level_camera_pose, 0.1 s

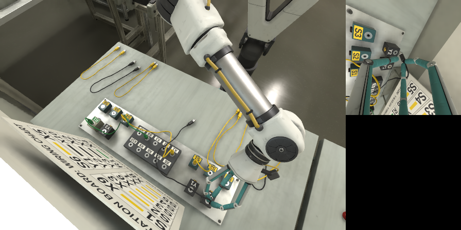R 109 574 5, -41 79 -46, -51 -62 -60, 14, tips 0 -22 200, 8 7 199, -6 4 199. Base. Camera 688, -2 89 46, 100 2 0
R527643251459579454449438440014t500500500i500500500m500500500 B500500500

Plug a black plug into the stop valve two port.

R528644251459579454449438441000i491499497m510499497
